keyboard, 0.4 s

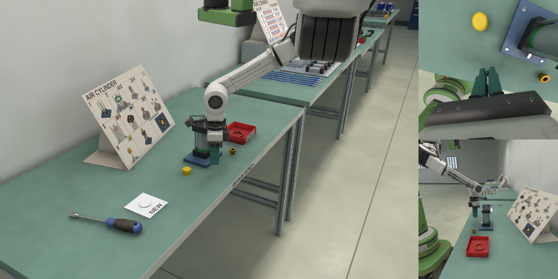R 23 625 1084, 0 100 0, 4 0 100, 9. Base. Camera 684, 0 45 89, 100 -1 0

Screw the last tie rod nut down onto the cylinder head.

> a4 r68 w35 q32 x9
